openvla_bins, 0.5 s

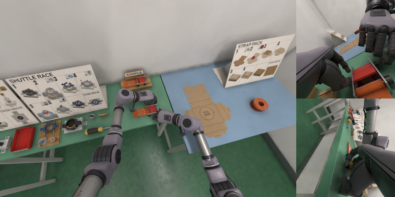R 78 111 766, -15 -13 98, -99 -5 -16, 14, tips 15 27 109, 23 69 112, 5 43 74, -11 40 66, -27 37 60. L 35 28 789, 40 39 83, -87 45 21, 5, tips 16 -31 124, 21 -58 125, 5 -43 74, -11 -40 66, -27 -38 59. Base. Head -11 63. Camera 741, 0 -45 -89

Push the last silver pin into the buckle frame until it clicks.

159 130 76 128 128 128 36 128 128 128 128 127 127 128 128 128 128 128 128 128 128 128 85 116 90 128 126 124 11 127 127 128 128 127 128 128 128 128 128 128 128 128 128 128 128 128 128 128 128
